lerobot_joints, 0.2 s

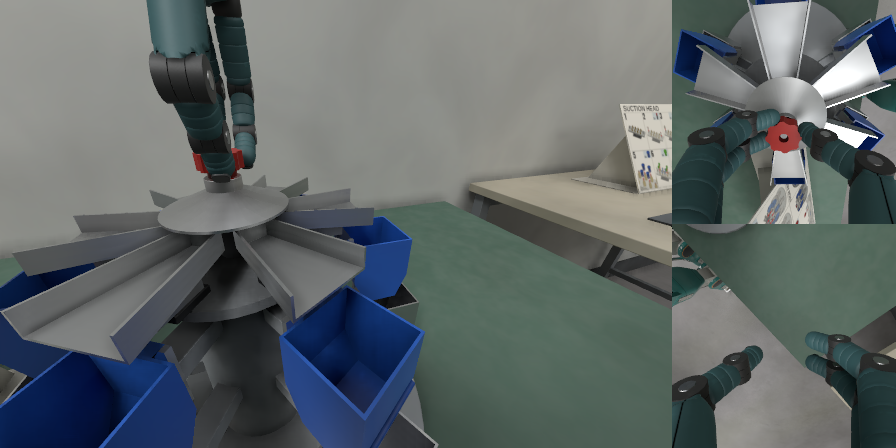R joints 84 116 -51 121 119 -99 69, 297 -407 388, 0 0 -100, 79 -61 0, 38, tips 0 -28 146, 12 27 147, -12 27 147. L joints 102 36 -66 105 -85 97 -95, 387 -7 287, 4 1 -100, -99 10 -4, 18, tips 0 20 144, 12 -12 146, -12 -18 145. Torso joints 472. Base. Head -18 26. Camera 195 -28 315, 86 -28 -44, -31 -95 0
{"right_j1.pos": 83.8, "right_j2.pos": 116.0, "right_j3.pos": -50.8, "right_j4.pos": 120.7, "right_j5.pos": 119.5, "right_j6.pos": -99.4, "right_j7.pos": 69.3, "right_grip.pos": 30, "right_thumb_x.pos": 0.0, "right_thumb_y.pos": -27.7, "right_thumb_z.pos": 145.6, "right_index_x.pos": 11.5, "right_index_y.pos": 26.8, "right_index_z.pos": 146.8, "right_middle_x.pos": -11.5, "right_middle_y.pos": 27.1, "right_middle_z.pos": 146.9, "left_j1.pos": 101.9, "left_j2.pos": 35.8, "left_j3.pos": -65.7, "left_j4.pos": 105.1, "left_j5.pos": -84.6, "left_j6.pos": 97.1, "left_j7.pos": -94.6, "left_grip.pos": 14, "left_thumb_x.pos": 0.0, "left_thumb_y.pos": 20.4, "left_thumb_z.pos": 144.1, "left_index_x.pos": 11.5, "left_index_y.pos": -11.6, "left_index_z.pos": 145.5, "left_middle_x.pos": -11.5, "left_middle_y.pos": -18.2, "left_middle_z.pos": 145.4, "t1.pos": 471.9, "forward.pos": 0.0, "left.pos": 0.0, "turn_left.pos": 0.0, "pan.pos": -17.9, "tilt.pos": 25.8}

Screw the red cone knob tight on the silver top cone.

{"right_j1.pos": 83.8, "right_j2.pos": 116.0, "right_j3.pos": -50.7, "right_j4.pos": 120.8, "right_j5.pos": 119.5, "right_j6.pos": -99.5, "right_j7.pos": 69.4, "right_grip.pos": 30, "right_thumb_x.pos": 0.0, "right_thumb_y.pos": -27.2, "right_thumb_z.pos": 145.5, "right_index_x.pos": 11.5, "right_index_y.pos": 26.4, "right_index_z.pos": 146.7, "right_middle_x.pos": -11.5, "right_middle_y.pos": 27.1, "right_middle_z.pos": 147.0, "left_j1.pos": 101.9, "left_j2.pos": 35.9, "left_j3.pos": -65.6, "left_j4.pos": 105.3, "left_j5.pos": -84.4, "left_j6.pos": 97.4, "left_j7.pos": -95.3, "left_grip.pos": 3, "left_thumb_x.pos": 0.0, "left_thumb_y.pos": 5.4, "left_thumb_z.pos": 137.6, "left_index_x.pos": 11.5, "left_index_y.pos": -0.6, "left_index_z.pos": 141.0, "left_middle_x.pos": -11.5, "left_middle_y.pos": -5.2, "left_middle_z.pos": 140.5, "t1.pos": 471.9, "forward.pos": 0.1, "left.pos": 0.2, "turn_left.pos": 0.0, "pan.pos": -17.8, "tilt.pos": 25.8}
